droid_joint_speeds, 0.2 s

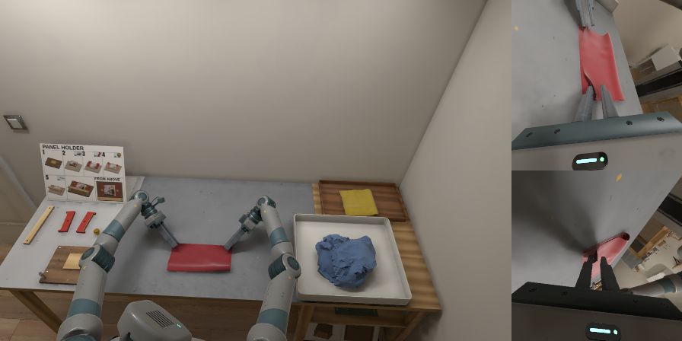R joints 66 16 -52 42 -75 107 -49, 663 -88 31, -50 64 -58, -76 -1 65, 18. L joints 67 23 -58 43 -69 108 -53, 661 158 31, -49 -65 -58, -77 0 64, 18. Torso joints 639. Base. Camera -171 -236 1349, 71 2 -70, 5 -100 2

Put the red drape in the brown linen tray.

[0.10, -0.08, -0.03, -0.31, -0.03, 0.07, -0.19, 0.86, 0.11, -0.10, -0.04, -0.37, -0.05, 0.10, -0.21, 0.86, 0.000, 0.000, 0.000, 0.00]
